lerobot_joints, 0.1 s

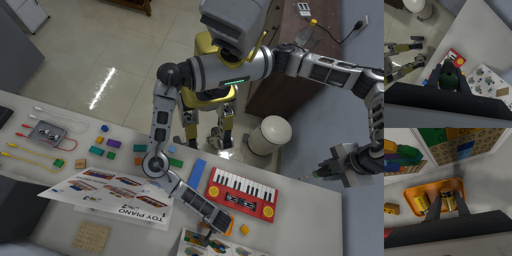R joints 76 26 -95 65 83 -75 -106, 541 -170 21, 0 0 -100, -55 -83 0, 33. L joints 114 33 -91 79 -72 105 127, 488 177 352, 0 0 -100, 98 -18 -1, 33. Torso joints 404. Base. Camera 478 -294 937, -37 16 -92, 27 96 6
{"right_j1.pos": 75.7, "right_j2.pos": 26.0, "right_j3.pos": -94.7, "right_j4.pos": 65.1, "right_j5.pos": 82.6, "right_j6.pos": -75.0, "right_j7.pos": -105.8, "right_grip.pos": 30, "left_j1.pos": 113.7, "left_j2.pos": 33.2, "left_j3.pos": -91.5, "left_j4.pos": 78.9, "left_j5.pos": -72.4, "left_j6.pos": 105.2, "left_j7.pos": 127.4, "left_grip.pos": 30, "t1.pos": 403.5, "forward.pos": 0.0, "left.pos": 0.0, "turn_left.pos": 0.0}

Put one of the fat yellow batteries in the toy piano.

{"right_j1.pos": 75.9, "right_j2.pos": 26.1, "right_j3.pos": -94.6, "right_j4.pos": 65.2, "right_j5.pos": 82.7, "right_j6.pos": -75.2, "right_j7.pos": -105.7, "right_grip.pos": 0, "left_j1.pos": 113.7, "left_j2.pos": 33.2, "left_j3.pos": -91.5, "left_j4.pos": 78.9, "left_j5.pos": -72.4, "left_j6.pos": 105.3, "left_j7.pos": 127.4, "left_grip.pos": 21, "t1.pos": 403.5, "forward.pos": -0.3, "left.pos": 0.0, "turn_left.pos": 0.0}
